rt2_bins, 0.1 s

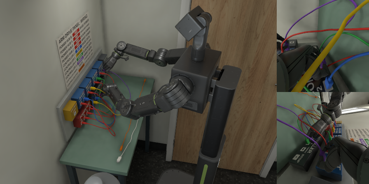R 704 -168 1044, 60 18 -78, -27 96 1, 6, tips 15 26 91, 15 51 92, 5 38 52, -9 36 47, -18 35 43. L 672 -53 925, 65 16 -74, -23 97 1, 6, tips 15 -26 91, 16 -51 92, 6 -38 52, -9 -36 47, -19 -35 42. Base. Camera -176 1048 1975, 37 -71 -60, -89 -46 0

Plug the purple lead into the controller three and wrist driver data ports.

0 128 128 128 128 128 128 255 128 128 128 128 128 128 128 128 128 128 128 128 128 128 128 128 128 128 128 128 128 255 128 128 128 128 128 128 128 128 128 128 128 128 128 128 128 128 128 128
